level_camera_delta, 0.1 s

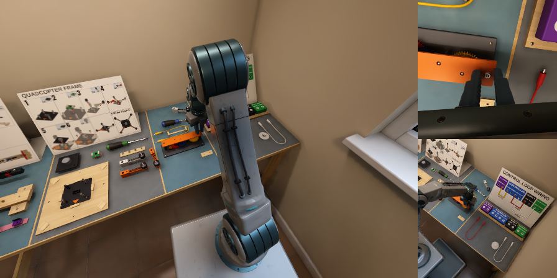R -48 569 560, 0 100 1, 82 0 58, 17. Base. Camera 643, 0 75 66, 100 0 0

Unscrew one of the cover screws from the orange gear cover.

R500500500500502500500
